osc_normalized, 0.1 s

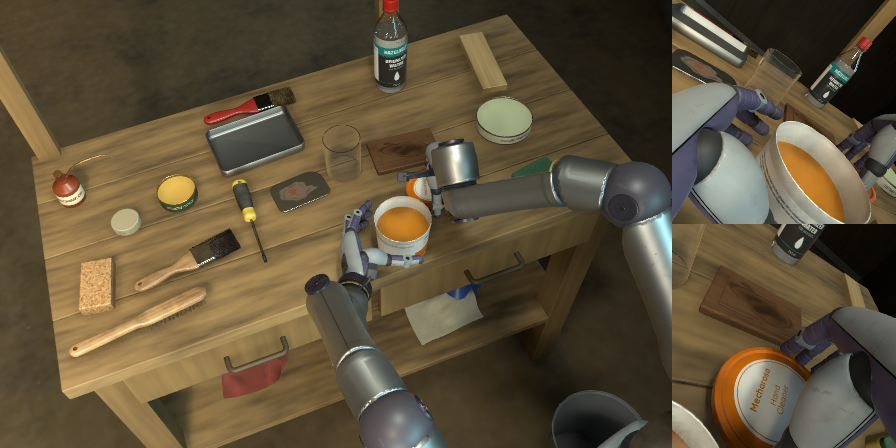R 638 -369 43, 1 -2 -100, 62 -79 3, 106, tips 17 -14 134, 28 115 137, 6 113 138, -17 110 134. L 631 -212 61, -19 -93 -31, -98 20 0, 106, tips 16 27 127, 30 -128 130, 6 -122 133, -18 -121 130. Camera 172 389 1143, 42 -41 -81, -76 -65 -7

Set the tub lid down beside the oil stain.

[-0.002, -0.002, -0.051, 0.000, 0.000, 0.000, -0.82, 0.000, 0.000, 0.000, 0.000, 0.000, 0.000, 0.000, 0.000, 0.000, 0.000, 0.000, 0.000, 0.016, 0.111, 0.069, 0.000, 0.000, 0.000, -1.00, 0.000, 0.000, 0.000, 0.000, 0.000, 0.000, 0.000, 0.000, 0.000, 0.000, 0.000, 0.000]
